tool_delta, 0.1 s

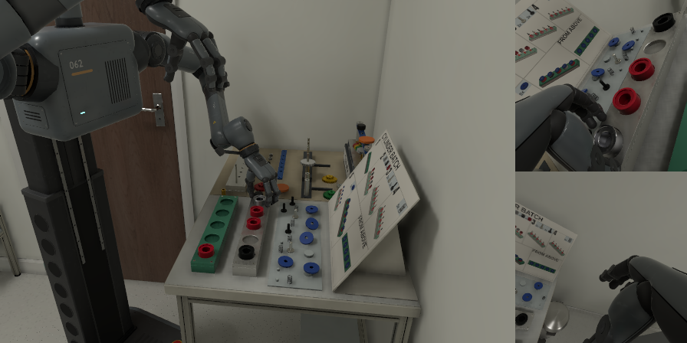R -119 156 730, 0 100 0, 89 0 -46, 96, tips 17 -13 122, 29 106 123, 6 107 125, -18 107 121. L 8 597 1055, 0 100 -1, -75 0 66, 55, tips 16 -11 124, 27 -83 125, 6 -83 125, -13 -40 67. Base. Camera 645, 0 43 90, 100 0 0

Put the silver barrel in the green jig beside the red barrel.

R500500500500500500500t500500500 L500500500500500500496t500497500i500503500m500503500r500500499 B500500500
